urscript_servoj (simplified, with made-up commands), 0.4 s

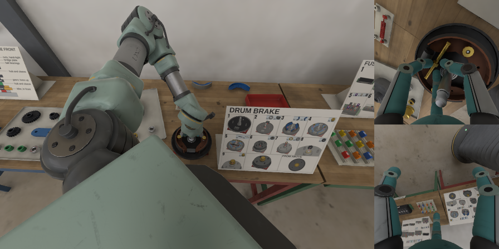R joints -10 123 25 109 -91 110 83, 362 -406 458, 0 0 -100, 0 100 0, 142, tips 0 -82 147, 71 41 147, -71 41 147. L joints 99 50 -146 137 -164 83 3, 347 326 87, 24 24 -94, 27 -95 -17, 18, tips 0 17 147, 14 -9 147, -15 -9 146. Torso joints 491. Base. Head 48 54. Camera 74 54 677, 39 44 -81, 74 -67 0
right: servoj([-0.1722, 2.1409, 0.4293, 1.8952, -1.5922, 1.9215, 1.4536])
right: rq_move(0)
right: set_thumb([0.000, -0.082, 0.147])
right: set_index([0.071, 0.041, 0.147])
right: set_middle([-0.071, 0.041, 0.147])
left: servoj([1.7208, 0.8723, -2.5523, 2.3914, -2.8641, 1.4514, 0.0585])
left: rq_move(223)
left: set_thumb([0.000, 0.017, 0.147])
left: set_index([0.014, -0.009, 0.147])
left: set_middle([-0.015, -0.009, 0.146])
set_torso([0.491])
set_base([0.000, 0.000, 0.0000])
set_head([0.8364, 0.9420])

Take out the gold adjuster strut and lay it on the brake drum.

right: servoj([-0.1685, 2.1474, 0.4300, 1.8868, -1.5889, 1.9294, 1.4443])
left: servoj([1.7133, 0.8823, -2.5275, 2.3895, -2.8564, 1.4652, 0.0341])
left: rq_move(222)
left: set_index([0.015, -0.008, 0.147])
left: set_middle([-0.015, -0.009, 0.147])
set_torso([0.487])
set_base([0.000, 0.000, -0.0003])
